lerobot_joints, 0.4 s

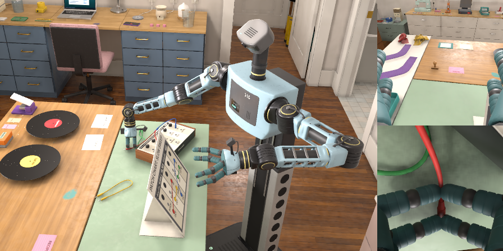R joints 21 42 -5 43 -123 75 82, 429 -521 4, 8 22 -97, 39 89 23, 0, tips 19 -6 110, 19 8 110, -19 7 110, -19 -5 110. L joints 74 99 -67 120 -61 15 -114, 545 329 520, 88 -45 -15, -45 -89 0, 112, tips 19 66 131, 19 -66 131, -19 -66 131, -19 66 131. Torso joints 822. Base. Camera 1134 1234 1374, -43 -72 -54, -86 50 2
{"right_j1.pos": 20.9, "right_j2.pos": 42.3, "right_j3.pos": -4.9, "right_j4.pos": 43.1, "right_j5.pos": -122.9, "right_j6.pos": 75.0, "right_j7.pos": 81.6, "right_grip.pos": 0, "right_thumb_x.pos": 18.6, "right_thumb_y.pos": -5.8, "right_thumb_z.pos": 110.3, "right_index_x.pos": 18.6, "right_index_y.pos": 7.7, "right_index_z.pos": 110.5, "right_middle_x.pos": -18.6, "right_middle_y.pos": 7.0, "right_middle_z.pos": 109.7, "right_ring_x.pos": -18.6, "right_ring_y.pos": -4.7, "right_ring_z.pos": 109.6, "left_j1.pos": 73.9, "left_j2.pos": 99.2, "left_j3.pos": -67.0, "left_j4.pos": 119.6, "left_j5.pos": -60.7, "left_j6.pos": 14.7, "left_j7.pos": -113.6, "left_grip.pos": 100, "left_thumb_x.pos": 18.6, "left_thumb_y.pos": 66.1, "left_thumb_z.pos": 131.1, "left_index_x.pos": 18.6, "left_index_y.pos": -66.1, "left_index_z.pos": 131.0, "left_middle_x.pos": -18.6, "left_middle_y.pos": -66.1, "left_middle_z.pos": 131.0, "left_ring_x.pos": -18.6, "left_ring_y.pos": 66.1, "left_ring_z.pos": 131.0, "t1.pos": 821.9, "forward.pos": 0.0, "left.pos": 0.0, "turn_left.pos": 0.0}

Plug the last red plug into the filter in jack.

{"right_j1.pos": 19.2, "right_j2.pos": 43.3, "right_j3.pos": -4.2, "right_j4.pos": 46.7, "right_j5.pos": -122.3, "right_j6.pos": 76.4, "right_j7.pos": 83.4, "right_grip.pos": 0, "right_thumb_x.pos": 18.6, "right_thumb_y.pos": -1.2, "right_thumb_z.pos": 107.2, "right_index_x.pos": 18.6, "right_index_y.pos": 1.9, "right_index_z.pos": 106.6, "right_middle_x.pos": -18.6, "right_middle_y.pos": 2.2, "right_middle_z.pos": 106.6, "right_ring_x.pos": -18.6, "right_ring_y.pos": -0.1, "right_ring_z.pos": 106.3, "left_j1.pos": 73.9, "left_j2.pos": 99.3, "left_j3.pos": -67.1, "left_j4.pos": 119.7, "left_j5.pos": -60.6, "left_j6.pos": 14.7, "left_j7.pos": -113.6, "left_grip.pos": 100, "left_thumb_x.pos": 18.6, "left_thumb_y.pos": 66.1, "left_thumb_z.pos": 131.0, "left_index_x.pos": 18.6, "left_index_y.pos": -66.1, "left_index_z.pos": 131.0, "left_middle_x.pos": -18.6, "left_middle_y.pos": -66.1, "left_middle_z.pos": 131.0, "left_ring_x.pos": -18.6, "left_ring_y.pos": 66.2, "left_ring_z.pos": 131.0, "t1.pos": 821.9, "forward.pos": 0.0, "left.pos": 0.0, "turn_left.pos": 0.0}
